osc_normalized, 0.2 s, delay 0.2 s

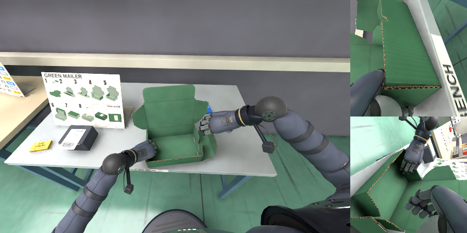R 411 -225 179, 43 -6 -90, 6 100 -4, 60, tips 15 9 124, 21 85 126, 4 84 125, -13 84 122, -27 86 109. L 451 71 18, 56 10 -83, -20 98 -2, 4, tips 11 -48 122, 20 -65 123, 4 -70 124, -13 -73 121, -27 -74 109. Base. Head -10 48. Camera 125 -14 623, 66 -12 -74, -17 -98 0

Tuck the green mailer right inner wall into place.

[0.020, -0.141, 0.004, 0.216, -0.015, -0.010, -0.27, 0.000, 0.000, 0.000, 0.000, 0.000, 0.000, 0.000, 0.000, 0.000, 0.000, 0.000, 0.000, 0.000, 0.000, 0.000, 0.000, 0.000, 0.000, 0.000, 0.000, 0.000, 1.00, 0.000, 0.000, 0.000, 0.000, 0.000, 0.000, 0.000, 0.000, 0.000, 0.000, 0.000, 0.000, 0.000, 0.000, 0.000, 0.000, 0.000, 0.000, 0.000, 0.000]
